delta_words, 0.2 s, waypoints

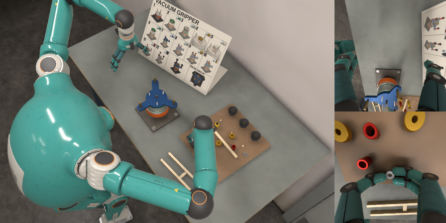R 124 1275 562, 0 100 1, 65 1 -76, 11, tips 0 -16 129, 12 12 131, -12 12 130. L -168 1120 931, -1 100 0, 82 1 57, 126, tips 0 84 140, 12 -83 141, -12 -83 141. Base. Camera 1284, 0 86 51, 100 0 0

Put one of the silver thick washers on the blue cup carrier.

R up 7 cw 1 close 11t500503499i500496499m500497499 L right 0 tipaway 0t500501499i500501500m500500500 B500500500
